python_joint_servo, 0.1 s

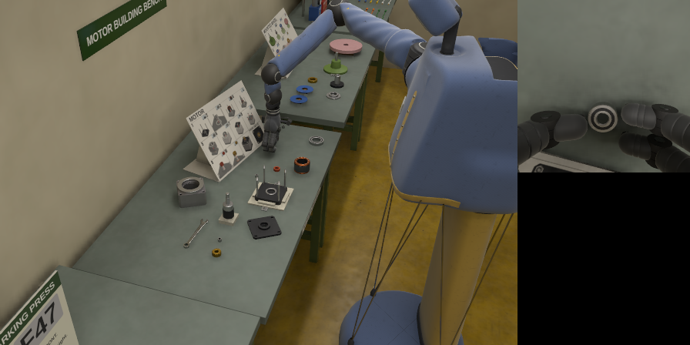R joints 99 59 -123 112 -66 -6 61, 646 -430 18, 0 -3 -100, 18 98 -3, 30, tips 0 -27 159, 15 26 160, -15 26 160. Torso joints 750. Base. Camera 417 1676 1319, 11 -82 -56, -99 -14 0
arm.servo_j([1.731, 1.031, -2.152, 1.947, -1.152, -0.107, 1.059])
arm.gripper.move(0.030)
arm.move_thumb(0.000, -0.027, 0.159)
arm.move_index(0.015, 0.026, 0.160)
arm.move_middle(-0.015, 0.026, 0.160)
torso.move(0.750)
base.move(0.000, 0.000, 0.000)

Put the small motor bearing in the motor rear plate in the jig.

arm.servo_j([1.722, 1.030, -2.152, 1.940, -1.145, -0.110, 1.054])
arm.move_thumb(0.000, -0.027, 0.158)
